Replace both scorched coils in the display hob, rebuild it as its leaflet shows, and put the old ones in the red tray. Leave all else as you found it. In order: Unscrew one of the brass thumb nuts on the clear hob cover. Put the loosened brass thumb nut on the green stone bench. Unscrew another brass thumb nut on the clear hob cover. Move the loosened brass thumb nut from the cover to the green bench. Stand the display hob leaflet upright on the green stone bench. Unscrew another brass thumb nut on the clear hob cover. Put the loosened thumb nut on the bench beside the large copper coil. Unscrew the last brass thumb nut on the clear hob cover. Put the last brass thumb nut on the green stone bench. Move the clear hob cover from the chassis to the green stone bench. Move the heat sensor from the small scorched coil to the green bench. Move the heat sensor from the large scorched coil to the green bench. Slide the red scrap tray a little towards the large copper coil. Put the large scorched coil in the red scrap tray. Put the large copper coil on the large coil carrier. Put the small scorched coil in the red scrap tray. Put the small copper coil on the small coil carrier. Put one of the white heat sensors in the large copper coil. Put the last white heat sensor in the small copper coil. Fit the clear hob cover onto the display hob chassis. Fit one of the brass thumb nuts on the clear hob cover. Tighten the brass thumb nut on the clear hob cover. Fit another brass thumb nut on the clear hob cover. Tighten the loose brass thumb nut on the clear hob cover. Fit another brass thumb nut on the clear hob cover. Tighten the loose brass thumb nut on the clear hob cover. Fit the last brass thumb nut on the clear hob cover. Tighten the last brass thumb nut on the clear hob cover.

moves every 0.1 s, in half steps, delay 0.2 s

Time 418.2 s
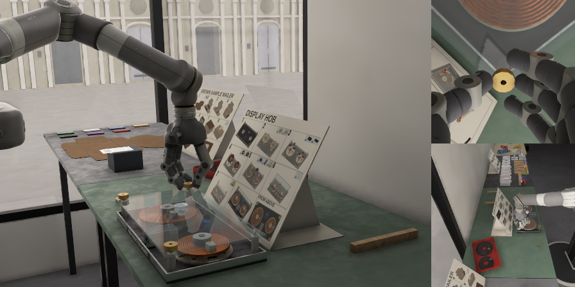C510 R478582581500600500406500533026t500475677i530514676m500524679r470514676e392470607

R500498500500448500500t500497500i500510502m500502500r500509502e509482491
R501498498500422500500t500499500i500508502r500507502
R500500500500404500500r500504501
R502500501500396500500
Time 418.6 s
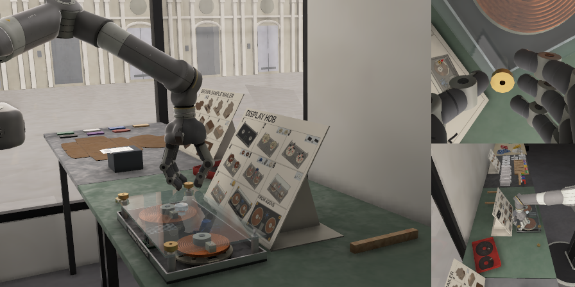C510 R478582581500600500400500503033t500471676i530523677m500527679r470523678e394465605

R500498500500392500500i500501500m500499499
R500498500500392500500i500501500
R500498500500392500500
R500498500500392500500
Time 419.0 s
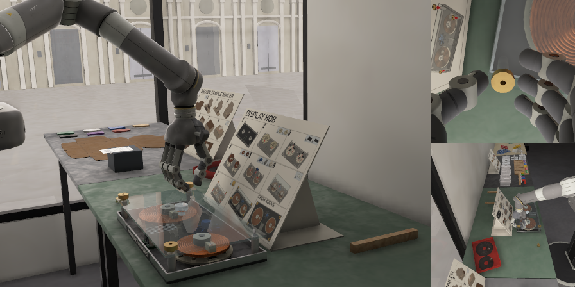C510 R477582581500600500429500429032t500471676i530526678m500526678r470526678e400455598

R500498500500392500500
R500500500500392500500
R501500498500392500500
R501498498500392500500e525472463
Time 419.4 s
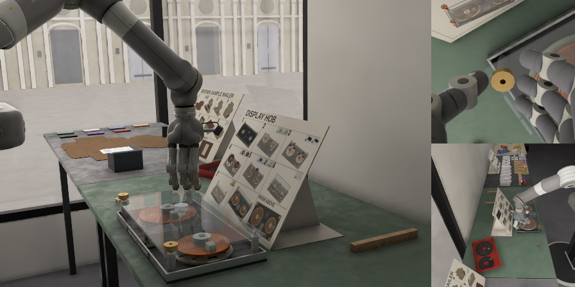C510 R478582582500600500516500401032t500471676i530526678m500526678r470526678e406445589

R500498500500392500500
R498500499500392500500
R500500500500392500500
R500498500500392500500
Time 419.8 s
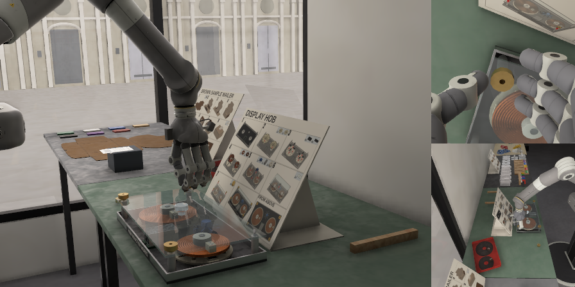C510 R478582582500600500578500438032t500471676i530526678m500526678r470526678e412439580

R500498500499392502500
R500500500499392502500
R500500500500392500500
R501500498500394500500
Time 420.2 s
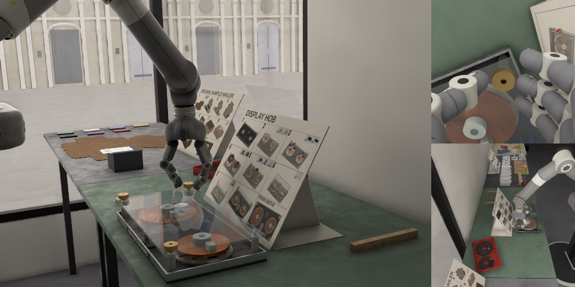C510 R478582582500600500599500517032t500471676i530526678m500526678r470526678e418435571

R499498497500394500500
R500498500502392501500e521492461
R500500500501392503500
R500500500499392502500
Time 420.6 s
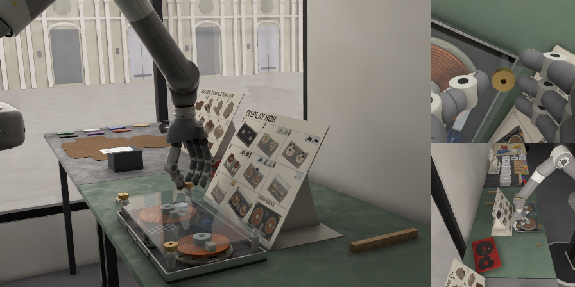C510 R478582581501600500553500585032t500471676i530526678m500526678r470526678e423433562

R500500500500394500500
R500500500500394500500
R500500500500392500500
R500500500500392500500
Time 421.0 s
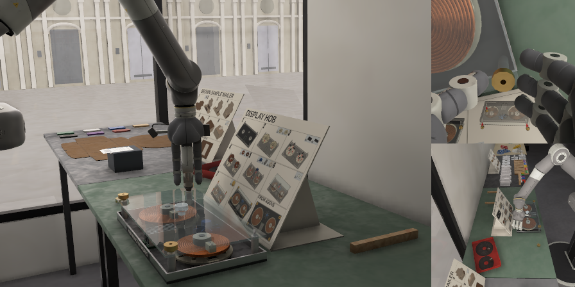C510 R477582581500600500473500596032t500471676i530526678m500526678r470526678e428432553

R500500500500392500500
R500500500502392501500
R500502500502394501500e519506465
R501502498500398500500
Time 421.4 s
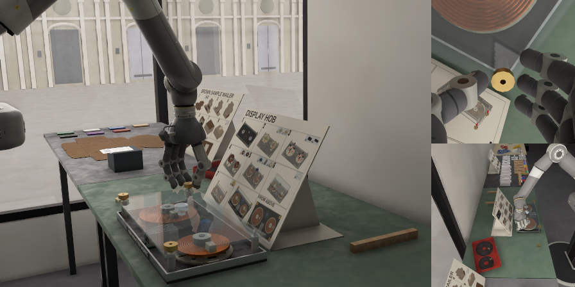C510 R478582582500600500410500543032t500471676i530526678m500526678r470526678e433433544

R500500500500434500500
R500498500500478500500
hold
hold
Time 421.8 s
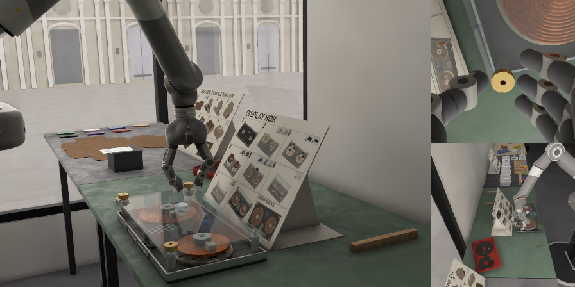C510 R478582582500600500401500484032t500471676i530526678m500526678r470526678e435434540

Rt500505499i500497500m500498500r500496499
R500500500500500500500t500506499i500495500m500491500r500494499
Rt500506500m500496501r500495500
R500500500t500502500i500495500m500500501r500496500
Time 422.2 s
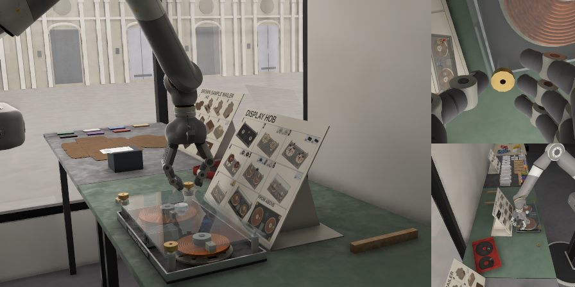C510 R478582581500600500401500484026t500474676i530524678m500524678r470523678e435434540

Rt500499500i500495500m500501500r500496501
Rt500504499i500499500m500497499r500499500
Rt500511497i500497499m500492498r500497499
Rt500518493i500494497m500489496r500494497
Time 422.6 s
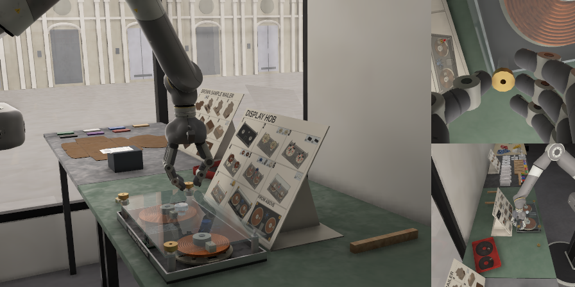C510 R478582582500600500401500484026t500474676i530519678m500524679r470519678e435434540

R498500499500506500500t500519492i500493497m500488496r500493497
R498502499500542500500t500519493i500494498m500486496r500494498
R496500498500586500500t500517493
R496500500500606500500t500516494m500484496
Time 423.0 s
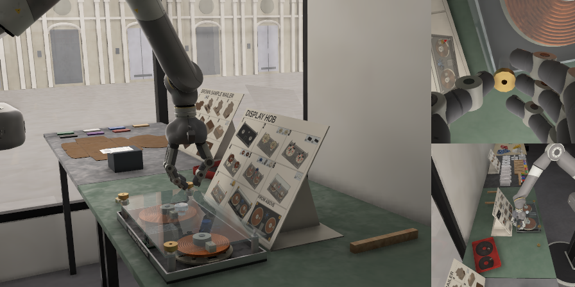C510 R478582582500600500400500490022t500479675i530513675m500524679r470513675e435434541

R495502502499612502500t500516494m500483495r500499500
R495502502500612500500r500499500
R495502502500612500500i500499500
R496502503500610500500e475500546
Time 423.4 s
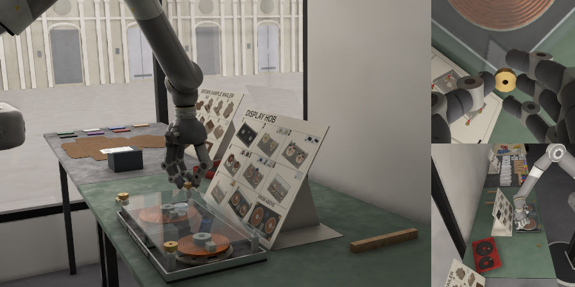C510 R478582581500600500424500565022t500479675i530511675m500524679r470511675e431433548

R498502504500610500500
R498502504500612500500
R498502504500612500500
R500502504500610500500
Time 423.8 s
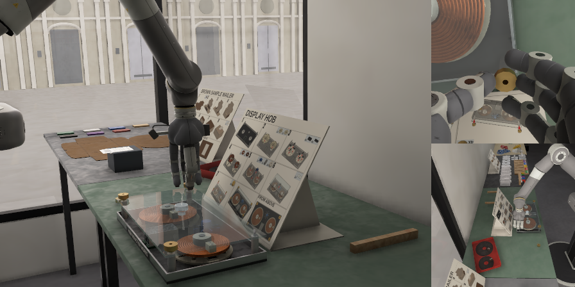C510 R478582581500600500498500600022t500479675i530510675m500524679r470510675e426432557

R500502504500610500500t500515494i500501500
R503502504498612499500
R503502504498612499500t500514495r500501500e472514553
R504502502500612500500
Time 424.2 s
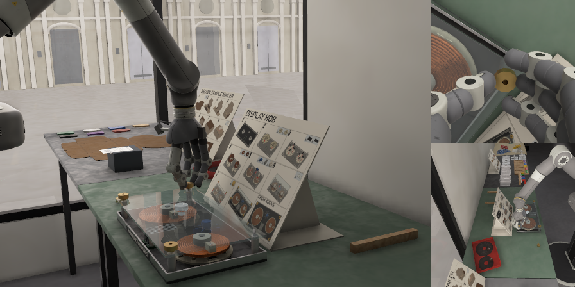C510 R477582581500600500574500568022t500479675i530510675m500524679r470510675e420434566

R504502502500610500500
R504504500500610500500t500515494
R503504499498612499500e469526549
R504502497498612499500
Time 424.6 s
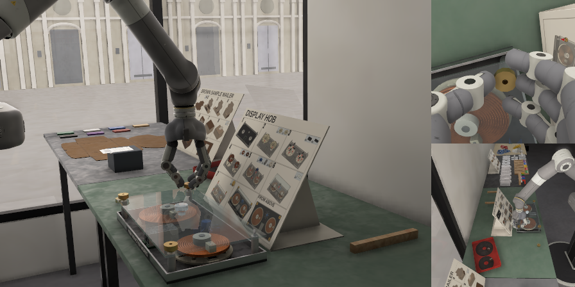C510 R477582582499600500598501479022t500479675i530511675m500524679r470511675e415437576

R504504497498610499500
R502504496500612500500
R502504496500612500500
R500504496498612499500e468540547
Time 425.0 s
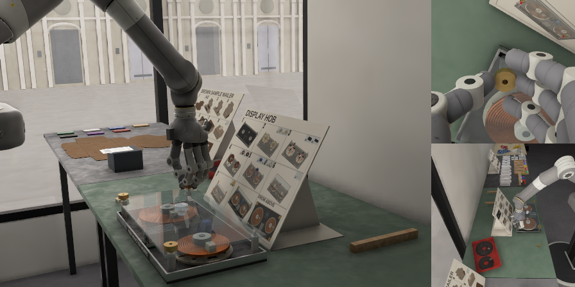C510 R477582582500600500557500418022t500479675i530511675m500524679r470511675e408443586

R500504496498612499500
R500504496498610499500
R498504495500610500500
R498504495500612500500
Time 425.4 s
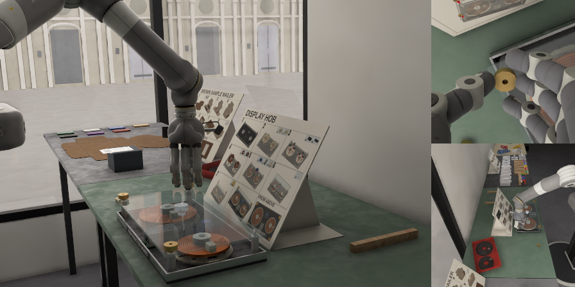C510 R478582582500600500476500403022t500479675i530511675m500524679r470511675e402451595

R498504495500612500500
R495504496499612502500e473556536
R495504496499612502500
R496504498498608499500
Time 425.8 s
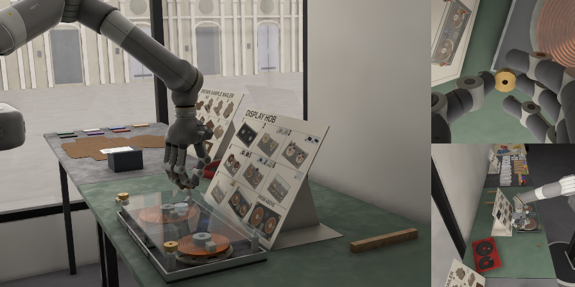C510 R478582582500600501411501454022t500479675i530511675m500524679r470511675e396461602

R496504498500604500500
R496504500500570500500
R496504500499526502500
hold
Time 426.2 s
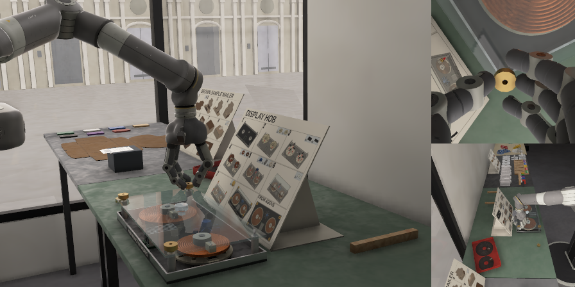C510 R478582581501600500405501530022t500479675i530511675m500524679r470511675e392471607

hold
R500500500500500500500
hold
Rm500482494r500499500
hold
R500500500
